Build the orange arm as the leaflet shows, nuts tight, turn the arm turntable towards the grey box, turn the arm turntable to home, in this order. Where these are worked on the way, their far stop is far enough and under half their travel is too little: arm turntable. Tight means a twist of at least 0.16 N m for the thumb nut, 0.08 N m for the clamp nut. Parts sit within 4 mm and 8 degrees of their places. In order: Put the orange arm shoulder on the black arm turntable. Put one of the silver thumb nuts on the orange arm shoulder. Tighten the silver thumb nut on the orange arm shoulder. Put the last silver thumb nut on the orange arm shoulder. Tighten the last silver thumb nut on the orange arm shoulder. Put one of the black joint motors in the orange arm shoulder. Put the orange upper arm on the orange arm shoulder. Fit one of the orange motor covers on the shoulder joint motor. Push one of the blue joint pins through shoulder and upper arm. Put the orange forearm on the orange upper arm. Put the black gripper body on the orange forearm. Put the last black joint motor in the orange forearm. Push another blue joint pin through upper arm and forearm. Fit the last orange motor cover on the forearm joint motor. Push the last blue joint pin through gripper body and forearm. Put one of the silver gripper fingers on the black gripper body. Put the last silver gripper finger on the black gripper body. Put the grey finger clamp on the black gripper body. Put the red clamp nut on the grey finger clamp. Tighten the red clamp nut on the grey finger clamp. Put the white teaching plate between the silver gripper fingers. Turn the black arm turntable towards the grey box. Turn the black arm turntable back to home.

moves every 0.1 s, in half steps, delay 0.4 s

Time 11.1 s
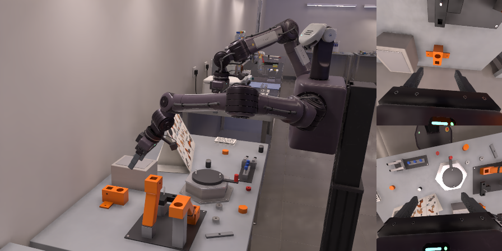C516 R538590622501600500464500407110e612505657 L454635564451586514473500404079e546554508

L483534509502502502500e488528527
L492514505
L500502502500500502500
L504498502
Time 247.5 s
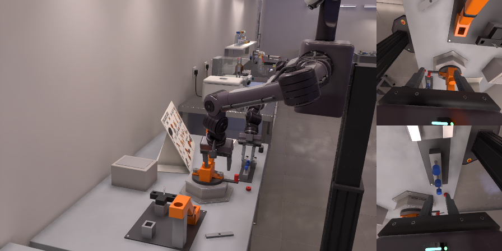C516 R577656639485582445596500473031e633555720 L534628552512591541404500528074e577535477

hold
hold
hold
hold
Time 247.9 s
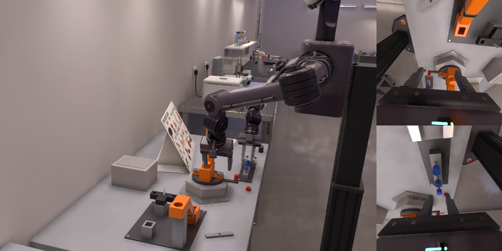C516 R577656639485582445596500473031e633555720 L534628552512591540404500528079e577535477

hold
L504498502
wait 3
R502504498500500500503
R502508494500500500496
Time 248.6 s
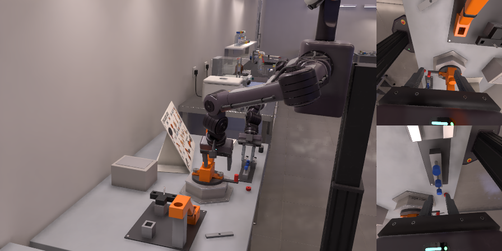C516 R577656639485582445596500473031e633555720 L534628552512591540404500528076e577535477

R501512490
R499516488500500500494e480508493
R499518488
R499518488
R501514490
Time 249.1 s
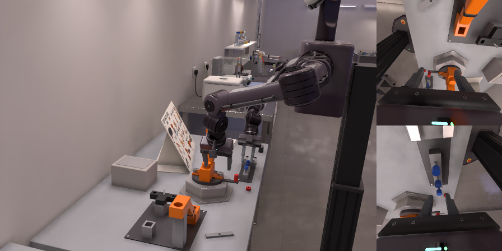C516 R577657638485582445596500473031e632556720 L534628553512591540404500528076e577535477

R500510494
R500504498
hold
R502498500500500500475
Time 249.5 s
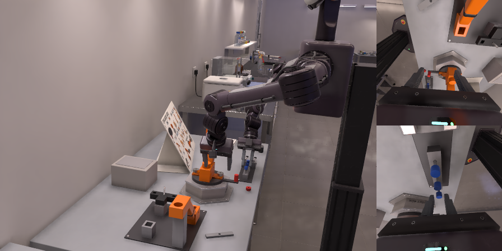C516 R576661635485582445596499473025e629558718 L534628552512591540404500528076e577536477

hold
hold
hold
hold
R504500500
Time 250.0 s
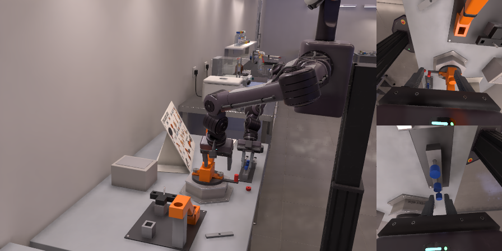C516 R576663634485582446596499473025e628560717 L534628552512591540404500528076e577535477

hold
hold
hold
hold
hold
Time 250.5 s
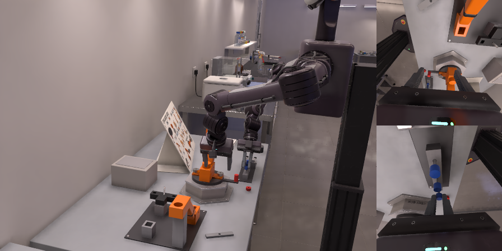C516 R576663634485582445596500473015e628560717 L534628552512591540404500528076e577535477

R502502500
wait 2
R502500502
hold
R502496500
R504494500
R502490500
R502490502
R502488502
R502488500
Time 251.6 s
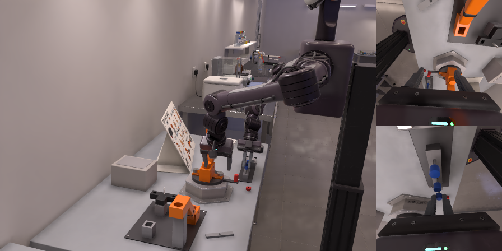C516 R576662634485583446596499473015e628559717 L534628552512591540404500528076e577536477

R502490500
R502490500
R502490500
R504490500
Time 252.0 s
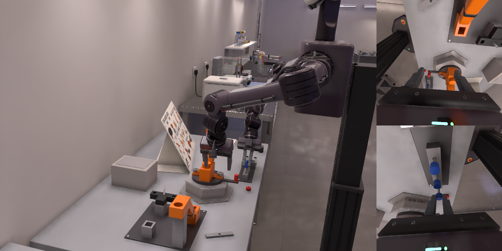C516 R576660634485583446596499472015e628559718 L534628552512591540404500528076e577536477

R504490500
R502490500
R502490500
R502490502
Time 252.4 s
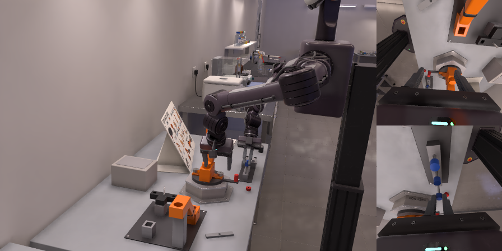C516 R576658634485582446596499473015e629558719 L534628552512591540404500528076e577535477

R502492502
R502494500
R502496500
hold
